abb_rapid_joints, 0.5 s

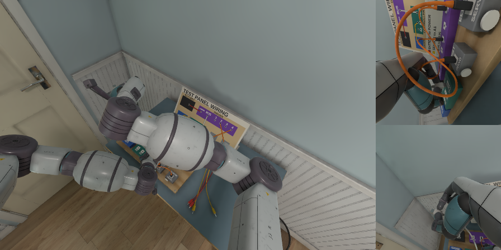R joints 80 17 -63 121 15 -89 127, 663 199 478, 40 75 -53, 88 -47 0, 3, tips 26 40 134, 27 70 137, 9 56 78. L joints 78 37 -107 114 -8 -93 49, 633 151 73, 43 69 -58, -87 49 -7, 1, tips 23 -42 133, 27 -72 135, 8 -56 79. Torso joints 523. Base. Camera 233 -125 910, 60 9 -80, 18 -98 3
T_ROB_R: MoveAbsJ [79.7,16.5,-62.9,121.0,14.9,-89.0,127.1], vmax, fine, tool0;
T_ROB_R: g_MoveTo 2.8;
T_ROB_R: Set_thumb [25.7,40.1,133.9];
T_ROB_R: Set_index [27.4,70.2,136.8];
T_ROB_R: Set_middle [9.0,56.5,78.5];
T_ROB_L: MoveAbsJ [78.4,37.3,-106.7,114.2,-8.5,-93.3,49.2], vmax, fine, tool0;
T_ROB_L: g_MoveTo 1.3;
T_ROB_L: Set_thumb [23.2,-42.3,132.6];
T_ROB_L: Set_index [26.9,-72.0,135.3];
T_ROB_L: Set_middle [8.4,-55.9,78.8];
Set_torso [523.2];
Set_base [0.0,0.0,0.0];

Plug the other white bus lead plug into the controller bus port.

T_ROB_R: g_MoveTo 0.0;
T_ROB_R: Set_thumb [26.8,50.6,128.8];
T_ROB_R: Set_index [29.1,60.2,131.1];
T_ROB_R: Set_middle [9.0,56.3,77.8];
T_ROB_L: MoveAbsJ [77.8,37.0,-106.8,113.3,-9.0,-92.8,49.6], vmax, fine, tool0;
T_ROB_L: g_MoveTo 0.0;
T_ROB_L: Set_thumb [27.1,-60.6,123.7];
T_ROB_L: Set_index [30.8,-54.7,125.4];
T_ROB_L: Set_middle [8.4,-56.0,78.7];
